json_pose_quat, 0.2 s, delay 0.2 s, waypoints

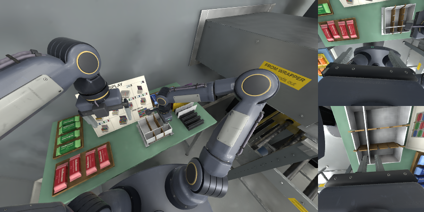R 389 -145 968, 0 0 -100, 98 19 0, 22. L 300 82 1211, 0 0 -100, 0 -100 0, 110. Base. Camera 47 -21 1533, 64 -18 -75, -27 -96 0
{"right": {"position": [0.389, -0.145, 0.968], "rotation": [0.001, 0.638, 0.770, -0.001], "gripper": 0.022}, "left": {"position": [0.300, 0.082, 1.211], "rotation": [0.000, 1.000, 0.000, -0.001], "gripper": 0.110}, "base": [0.000, 0.000, 0.000]}

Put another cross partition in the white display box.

{"right": {"position": [0.447, -0.307, 0.978], "rotation": [-0.001, 0.635, 0.773, 0.003]}, "left": {"position": [0.300, 0.081, 1.212], "rotation": [0.000, 1.000, 0.000, 0.000]}}
